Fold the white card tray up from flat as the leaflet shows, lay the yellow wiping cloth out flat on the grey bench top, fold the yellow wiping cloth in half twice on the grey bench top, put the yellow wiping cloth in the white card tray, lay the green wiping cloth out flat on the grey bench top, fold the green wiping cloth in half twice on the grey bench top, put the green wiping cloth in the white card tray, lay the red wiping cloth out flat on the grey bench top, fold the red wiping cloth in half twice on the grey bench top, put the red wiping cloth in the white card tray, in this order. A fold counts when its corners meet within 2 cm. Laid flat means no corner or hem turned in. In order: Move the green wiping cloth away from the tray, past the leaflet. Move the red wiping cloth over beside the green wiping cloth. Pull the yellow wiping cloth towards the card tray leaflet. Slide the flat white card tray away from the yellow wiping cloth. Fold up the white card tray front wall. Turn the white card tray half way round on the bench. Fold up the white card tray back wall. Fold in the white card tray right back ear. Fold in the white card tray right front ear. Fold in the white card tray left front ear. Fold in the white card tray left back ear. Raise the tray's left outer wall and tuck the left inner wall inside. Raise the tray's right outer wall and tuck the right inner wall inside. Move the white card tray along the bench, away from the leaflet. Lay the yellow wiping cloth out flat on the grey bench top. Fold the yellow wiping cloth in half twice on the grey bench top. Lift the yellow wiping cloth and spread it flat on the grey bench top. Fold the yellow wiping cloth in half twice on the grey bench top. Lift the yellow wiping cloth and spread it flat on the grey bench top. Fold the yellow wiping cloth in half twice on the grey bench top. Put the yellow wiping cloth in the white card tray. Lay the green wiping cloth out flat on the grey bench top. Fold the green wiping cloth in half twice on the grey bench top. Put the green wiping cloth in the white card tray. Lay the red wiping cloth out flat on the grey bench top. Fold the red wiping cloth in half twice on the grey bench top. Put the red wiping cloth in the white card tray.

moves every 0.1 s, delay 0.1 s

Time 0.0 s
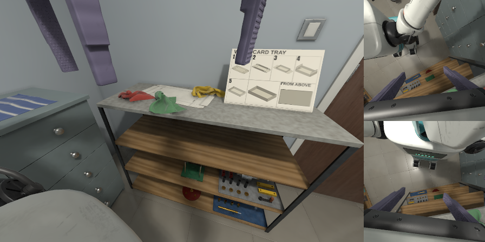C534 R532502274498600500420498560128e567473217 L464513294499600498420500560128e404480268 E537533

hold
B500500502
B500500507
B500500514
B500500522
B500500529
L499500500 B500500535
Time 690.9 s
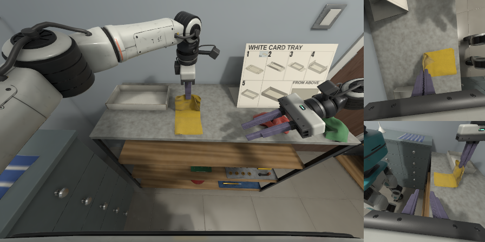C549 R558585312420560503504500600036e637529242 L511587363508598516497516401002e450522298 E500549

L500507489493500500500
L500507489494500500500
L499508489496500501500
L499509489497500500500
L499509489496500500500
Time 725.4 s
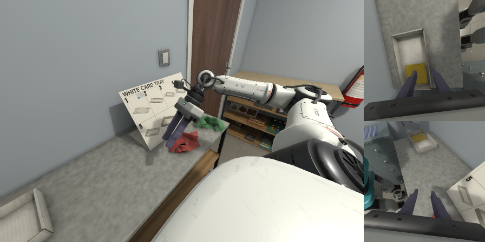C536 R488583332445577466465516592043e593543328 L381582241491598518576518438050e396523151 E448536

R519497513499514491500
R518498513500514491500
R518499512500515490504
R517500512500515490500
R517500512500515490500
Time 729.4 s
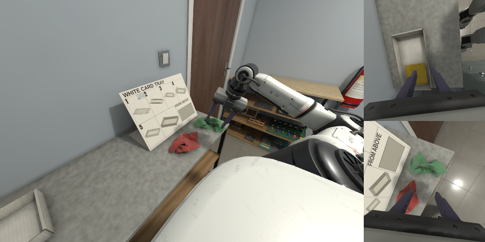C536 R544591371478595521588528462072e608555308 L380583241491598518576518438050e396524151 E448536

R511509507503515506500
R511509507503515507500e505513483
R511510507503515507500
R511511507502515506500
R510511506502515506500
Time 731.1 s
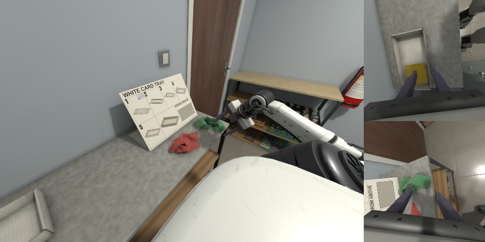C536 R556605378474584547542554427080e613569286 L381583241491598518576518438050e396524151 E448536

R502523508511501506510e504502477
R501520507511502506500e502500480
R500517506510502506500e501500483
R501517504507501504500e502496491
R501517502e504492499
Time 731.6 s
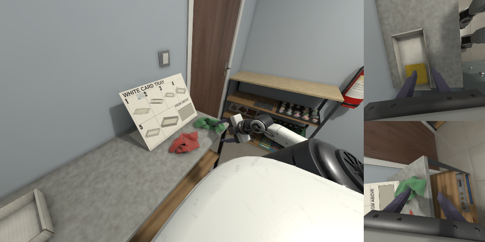C536 R556618382467570563533572438090e614571275 L380583241491598518576518438050e396524151 E448536

R500517501501500501500e504490503
R500515501501500501500e503491504
R500511500501500501500e503493503
R501507500501499500500e503493503
R502505499500497500500e505484507
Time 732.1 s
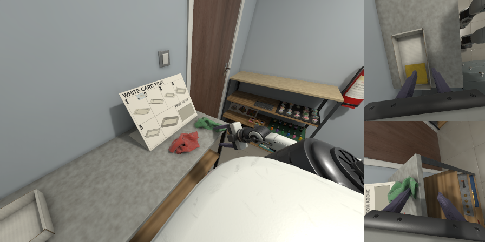C536 R556626383465566567530575442091e615567276 L381583241491598518576518438050e396524151 E448536

R502504498499495500500e507473512
R504504496499494499500e508466514
R506504494498494499500
R508505492498493499500e504467512
R511504494498494499500e502476508
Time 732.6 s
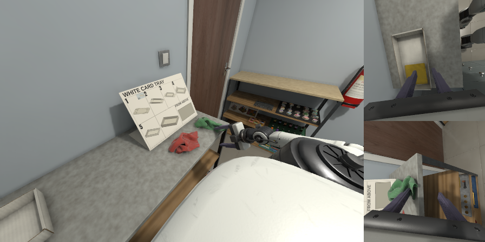C536 R558625382459565564535576446092e619553281 L381583241491598518576518438050e396523151 E448536

R513504495498495499500
R512504494498494499500e500516485
R509504493498494499500
R507505493498493500500
R505505494498493500500e498511494
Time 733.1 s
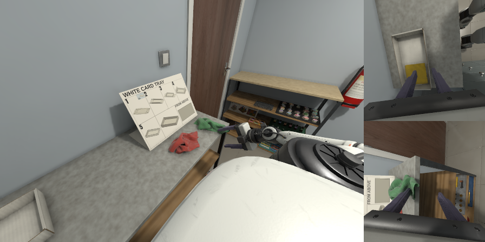C536 R563626380453565560541576450092e619553278 L380583241491598518576518438050e396523152 E448536

R503503495498494499500
R501500497499496500500
R500496498500498501500e502496500
R499491499
R498488501501500501495
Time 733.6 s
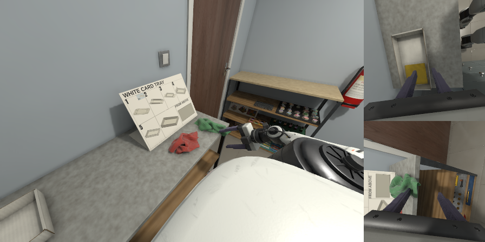C536 R565625378447564556544577454090e619557275 L380583241491598518576518438050e396524151 E448536

R497491502504500504500e498507494
R497496503506500506490
R497498504506500507500e494524490
R496498505506500507490
R496498505507499506500e494519495
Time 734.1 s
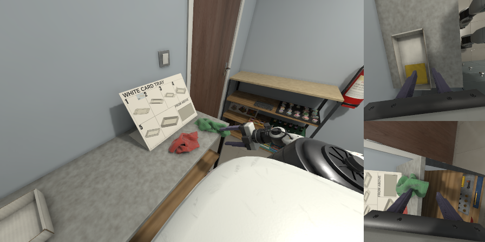C536 R563622379443556560538583459080e617562272 L380583241491598518576518438050e396524151 E448536

R496498504507500506495e495514497
R496498505506500506500e496510499
R495498505505500505496e497508501
R494498505505500505500e497508502
R495498505505500505500e497508502
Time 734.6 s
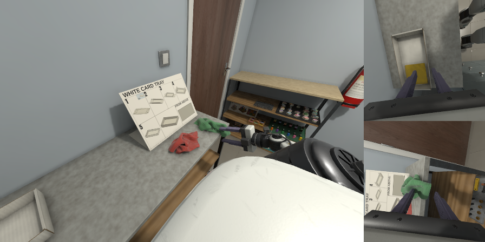C536 R561621382437542565529591470066e615569270 L380583241491598518576518438050e396524151 E448536

R497499503
hold
hold
hold
hold
R499497499500501500500
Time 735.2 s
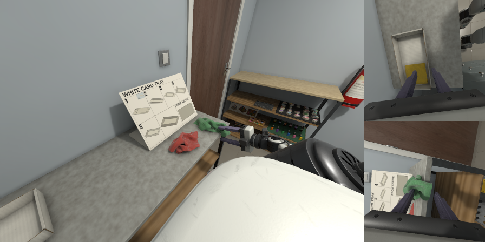C536 R559620383435536567525593474066e614571271 L380583241491598518576518438050e396523151 E448536

R497494497500502500494
R497494497500503500500e504490497
R497495497500502500486
R498495497500501500500
R501494498500501500485
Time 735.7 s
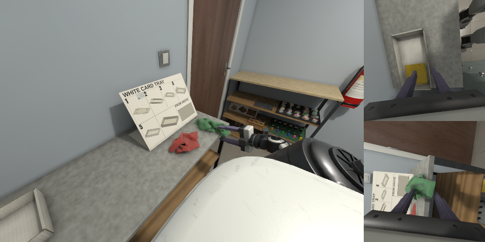C536 R558618382437536569524593473063e616568270 L380583241491598518576518438050e396523151 E448536

R501494497e503490498
R501492495501501501494e504488498
R501491493501501501500
R500494493500501500496e503490496
R501499496500502500500e502492498
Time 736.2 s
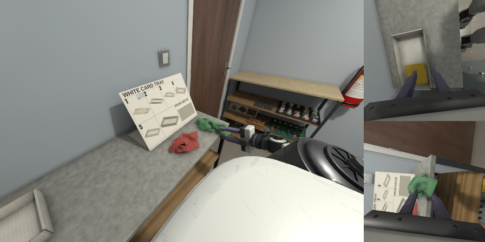C536 R558616380439536571523593473044e617563268 L381583241491598518576518438050e396524152 E448536

R500501498500502501496
hold
R500500501500502500496e501497501
R499500502
R498500502500502500500
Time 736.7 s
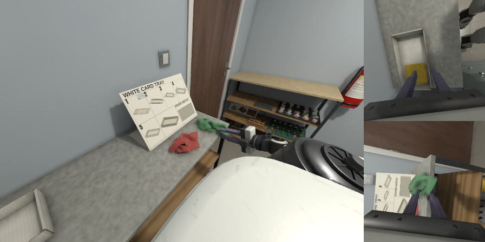C536 R559616379441536573522593472032e618561267 L381583241491598518576518438050e396524151 E448536

hold
hold
hold
R502500503500501500500
R504501504500502500496
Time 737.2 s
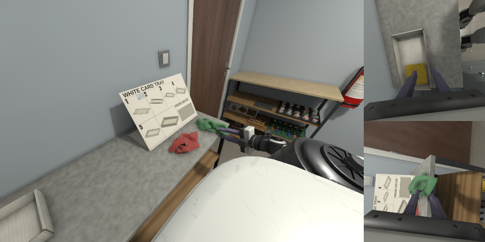C536 R558616379443536574521593471032e618561268 L380583241491598518576518438050e396524151 E448536

R503501504500502500500
R501501502500502500490
R500500501
hold
R499499501
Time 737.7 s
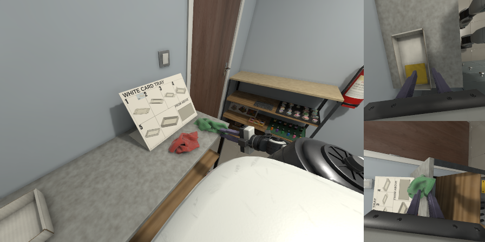C536 R559616381445536575521593470023e618562268 L380583241491598518576518438050e396524151 E448536

R499499501500501500477
hold
hold
hold
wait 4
R499491501499497500500
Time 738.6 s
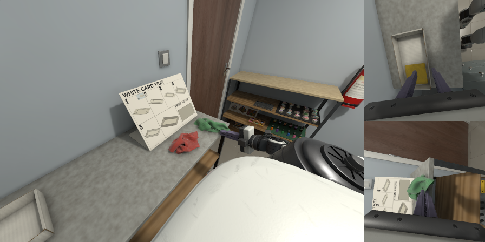C536 R559616381446537576521593470002e618561268 L380583241491598518576518438050e396524151 E448536

R499482502497494499500
R498478500495493498500
R497476499495493499500
R497472500495493499500
R498470501494493499500
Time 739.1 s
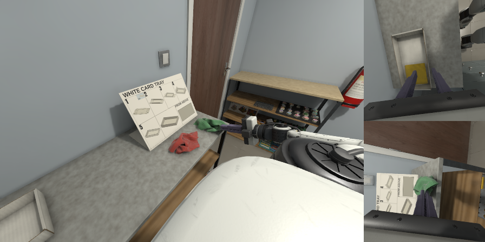C536 R559605381439543567526590466002e620546274 L380583241491598518576518438050e396524151 E448536

R497468501493493499500
R497466501493493499500
R497464502494493498500
R496463503494492498500
R495462502493492499500
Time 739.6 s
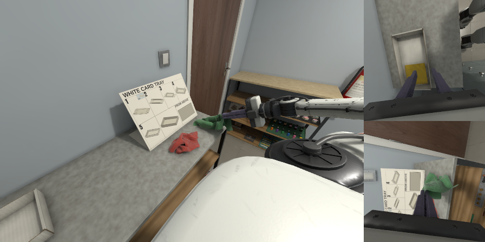C536 R557587382433553552534584459002e618522282 L380583241491598518576518438050e396524151 E448536

R495462501493493499500
R495461500495495498500
R496460499497497498500
R494460497497498498500
R492461496497498497500
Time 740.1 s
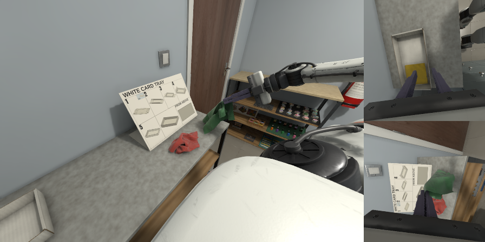C536 R555565382431560539542578454002e611506286 L381583241491598518576518438050e396524151 E448536

R490461495497498497500
R488460494497498498500
R486460492497498498500e492488496
R485460491497498497500e498497497
R486459491497498497500e501502500
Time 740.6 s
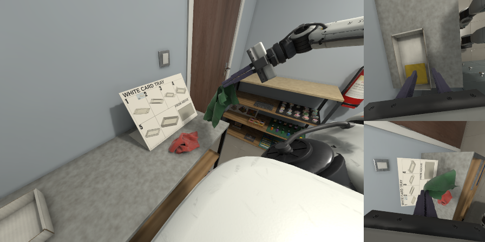C536 R548543379433567533548573451002e604494284 L381583241491598518576518438050e396523151 E448536

R486461492497498498500e501503505
R491476495498499499500
R497492499e501502503
hold
hold
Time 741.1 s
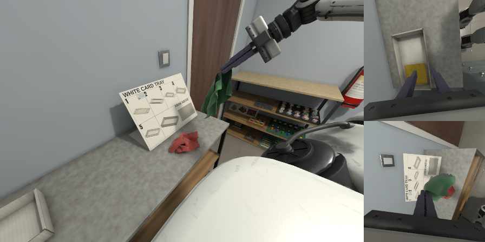C536 R544530376435570530551569449002e604494285 L381583241491598518576518438050e396524151 E448536

hold
hold
hold
hold
hold
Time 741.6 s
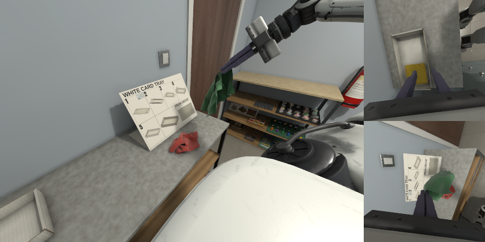C536 R544530376435570530551569449002e605495285 L381583241491598518576518438050e396524151 E448536

hold
hold
hold
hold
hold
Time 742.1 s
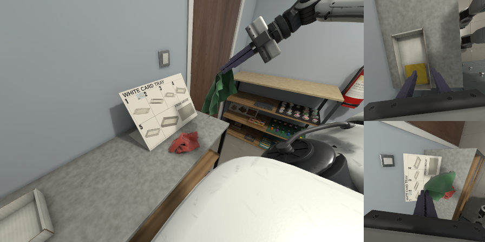C536 R544530376435570530551569449002e605495285 L380583241491598518576518438050e396524151 E448536

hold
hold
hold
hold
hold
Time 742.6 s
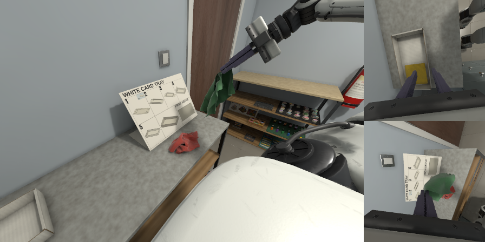C536 R544530376435570530551569449002e605495285 L380583241491598518576518438050e396524151 E448536

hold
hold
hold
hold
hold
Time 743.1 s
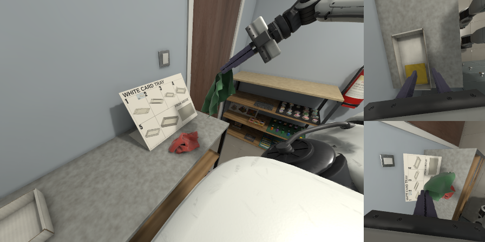C536 R544530376435570530551569449002e605495285 L380583241491598518576518438050e396524151 E448536

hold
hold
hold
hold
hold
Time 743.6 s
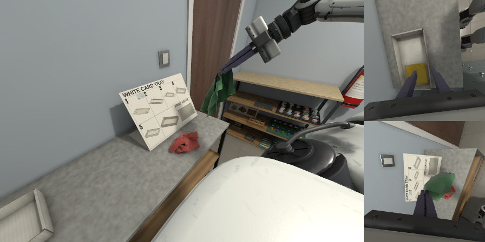C536 R544530376435570530551569449002e605495285 L380583241491598518576518438050e396524151 E448536

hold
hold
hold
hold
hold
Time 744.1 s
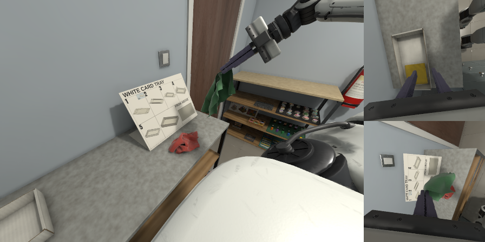C536 R544530376435570530551569449002e605495285 L381583241491598518576518438050e396524151 E448536

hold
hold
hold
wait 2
Re504506502
Re510518506
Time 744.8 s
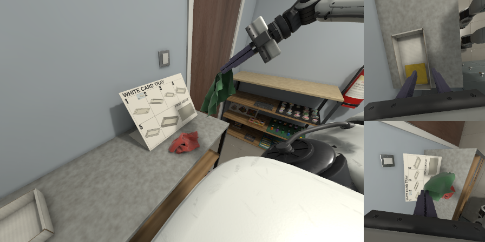C536 R544530376435570530551569449002e605495285 L380583241491598518576518438050e396524151 E448536

Re514526509
Re514529512
Re512530513
Re509531514
Re506531516
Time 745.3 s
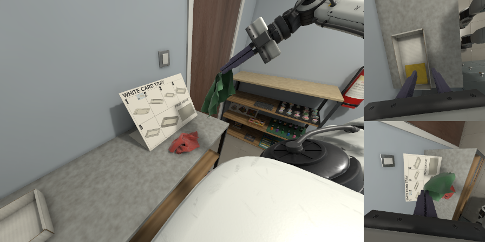C536 R544530376435570530551569449002e611508290 L380583241491598518576518438050e396524151 E448536

Re504531517
Re502530518
Re500529519
Re498528519
Re495527520
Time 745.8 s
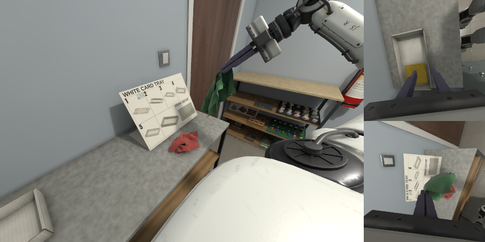C536 R544530376435569530551570449002e613525299 L380583241491598518576518438050e396523151 E448536

Re493526520
Re491523520
Re491520519
Re490518517 Le500500500
hold
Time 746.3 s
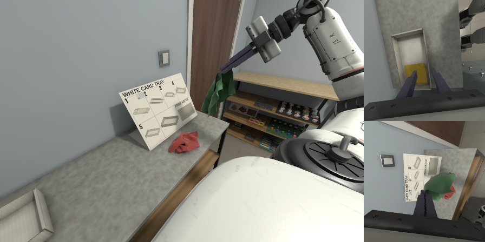C536 R544530376435570530551569449002e609538309 L381583241491598518576518438050e396523151 E448536

hold
hold
hold
hold
hold
hold
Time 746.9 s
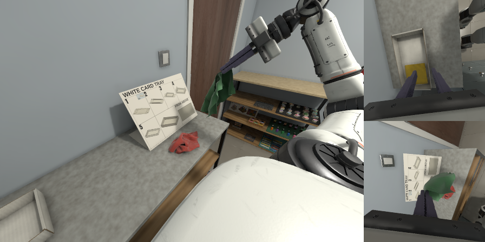C536 R544530376435570530551569449002e608541311 L381583241491598518576518438050e396524151 E448536

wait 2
R498499499500499499500
R489497494502496496500
R478495490504492493500
R473495487504490492500
R473495487504490492500
R474495487505490492500
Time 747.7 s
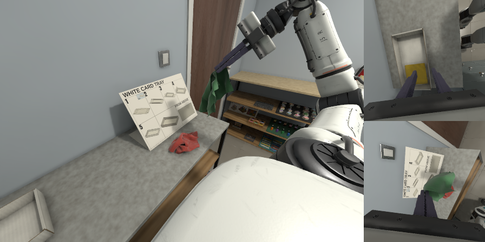C536 R536528373438574526562566458002e604539316 L381583241491598518576518438050e396524151 E448536

R474495485505489492500
R475495485504489492500
R475495485504490492500
R476496487505490492500
R476496487505490492500
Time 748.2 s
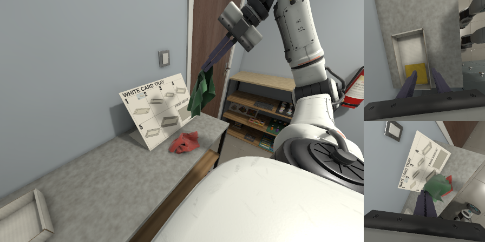C536 R522525365446581522578559477002e593536328 L380583241491598518576518438050e396523151 E448536

R476497488504490492500e473491517
R476498488504490492500e477487512
R477498487505489492500e484482506
R478498487505489492500e485481505
R478497487505490492500e484480505
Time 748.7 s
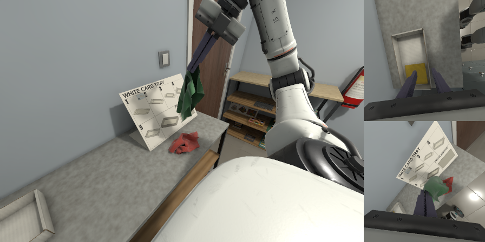C536 R509524358455587520588547498002e580530336 L381584241491598518576518438050e396524151 E448536

R478499487505490492500
R478501486504487493500e482485504
R477501486503485494500
R476499486503484495500
R476500486503484495500e482487503
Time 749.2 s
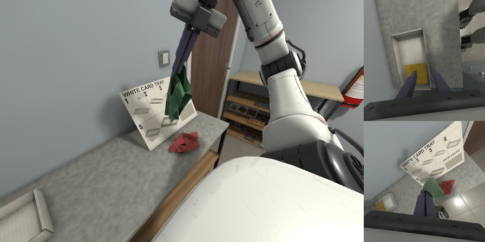C536 R497523351463591518592533522002e570521339 L381583241491598518576518438050e396523151 E448536

R477501486503484495500
R478501486503484496500e485485499
R477501486503484495500e485483498
R477499486503485495500e483481497
R478500487503485495500e483482497
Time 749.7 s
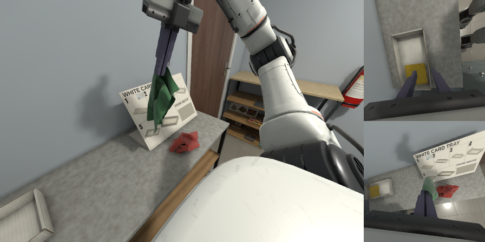C536 R484523344468594513584522551002e560513339 L381583241491598518576518438050e396523151 E448536

R480500488503484495500e484483496
R481500488504484496500
R482500488503485496500e483487496
R489500492502491497500
hold
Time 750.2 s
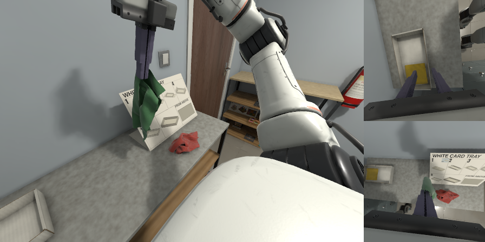C536 R473523337474596510567511574002e551505337 L380583241491598518576518438050e396524151 E448536

hold
hold
hold
R492501494501493497500e491493496
R485501489503486495500
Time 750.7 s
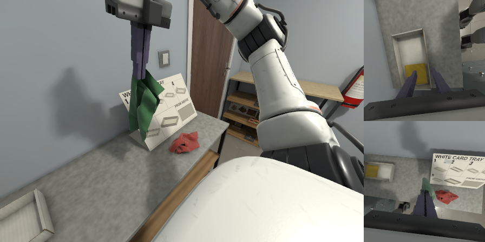C536 R472523337474596510565509575002e550504337 L381583241491598518576518438050e396524151 E448536

R482500487504484495500e480486493
R483500488503484495500e483485491
R487500489503485495500e484485490
R488500489503485495500e486486490
R488499488502484496500e488487491
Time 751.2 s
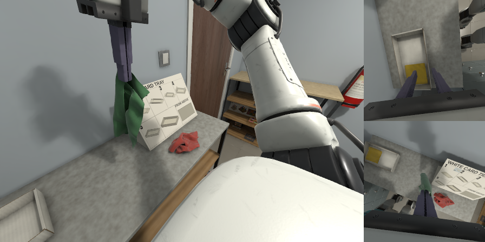C536 R463523331482598509542499591002e540496332 L380583241491598518576518438050e396523151 E448536

R488500488501484498500
R489501489501484498500
R490501489500484498500
R489501489500484498500
R489501489500484498500
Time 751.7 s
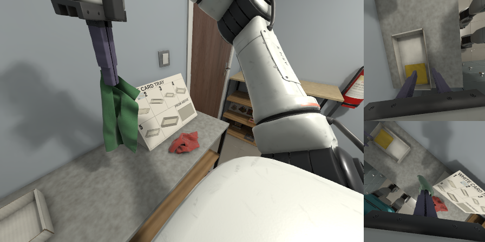C536 R457523324485599507513495599002e533493329 L381583241491598518576518438050e396524151 E448536

R490502489501484497500
R491502489501484498500e489494492
R491503489500484498500e492492491
R491503490500484498500
R491503491501484498500
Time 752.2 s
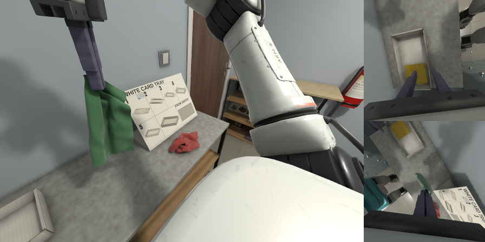C536 R451524318488599503482495598002e526491326 L381583241491598518576518438050e396524151 E448536

R492503491501484498500
R492502491500484498500
R493502491500484497500e489497492
R493503492501484497500e491493490
R494503493501484498500
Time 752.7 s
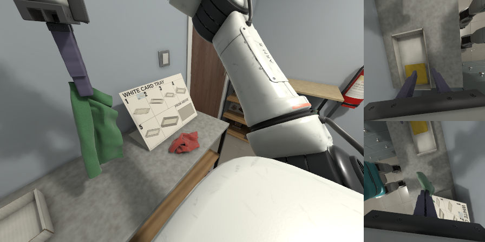C536 R446526313492600501453496588002e519491323 L380583241491598518576518438050e396523151 E448536

R495504494500485498500
R495504494500484498500
R495504494501484498500e491497492
R495503494501485498500e493494490
R497501496500491499500
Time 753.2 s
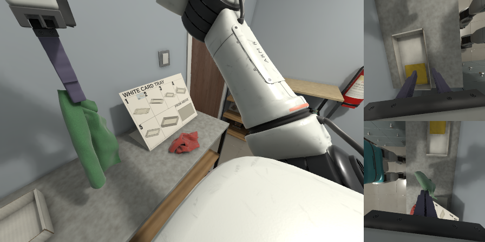C536 R443528310496600500429497570002e514490320 L381583241491598518576518438050e396524151 E448536

hold
hold
hold
hold
E502500
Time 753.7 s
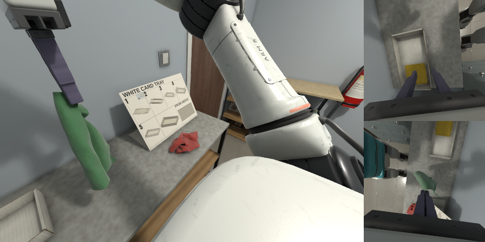C536 R442528309497600500423498564002e513489319 L380583241491598518576518438050e396523151 E448536

E517504
E545512
E580521
E610528
E628533
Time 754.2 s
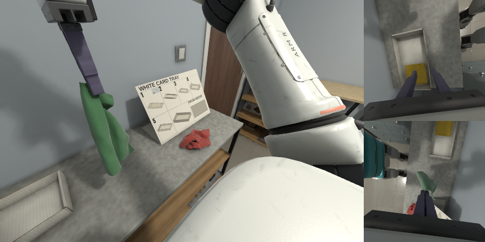C538 R456527317497600500434498575002e528488317 L385582260494598519565518427050e386522169 E457538

E631533
E619530
E592523
E556514
hold
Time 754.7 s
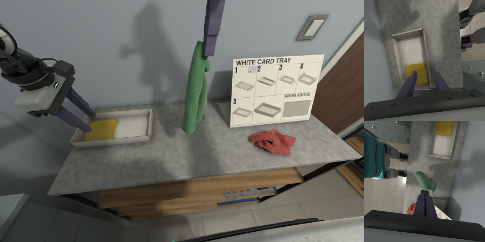C548 R522523328498600502493498600002e578484284 L430578326506598519508518402050e376518252 E495547

hold
hold
hold
hold
hold
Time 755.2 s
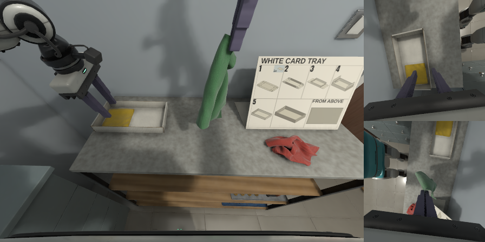C549 R531522326498600502503498600002e583484277 L440577332508598518498518402050e379518264 E500549

hold
hold
hold
hold
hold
